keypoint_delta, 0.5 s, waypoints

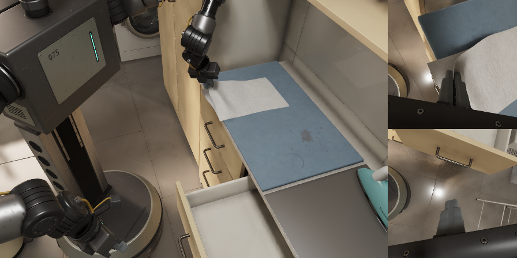R -181 773 315, 43 90 5, 68 -28 -68, 0. L 67 799 991, 30 91 29, 93 -20 -32, 2. Camera 1715, 0 73 68, 100 0 0

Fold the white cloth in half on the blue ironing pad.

R500500499497502504503499498 L494514511497501498505500495
